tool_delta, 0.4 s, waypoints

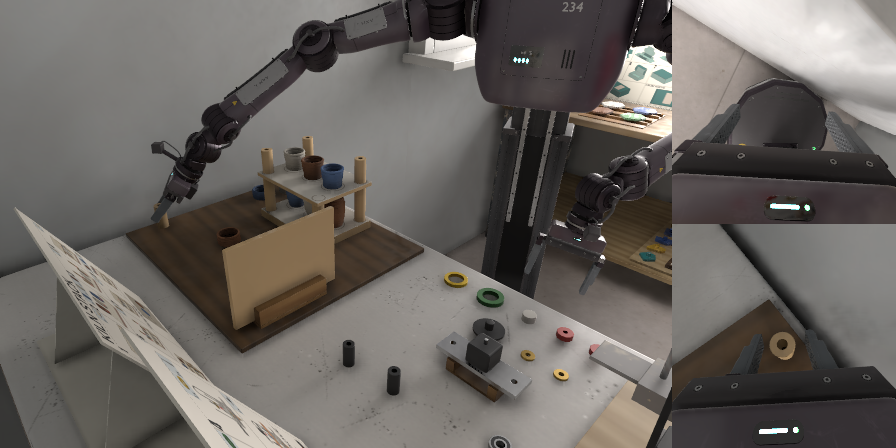R -455 566 1089, -63 77 -10, -15 0 99, 53. L 484 642 889, -26 96 -11, -90 -20 40, 110. Base. Camera 1322, -1 49 87, 100 1 0

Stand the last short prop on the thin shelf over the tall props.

R493500506500500499500 L500500500 B500500500
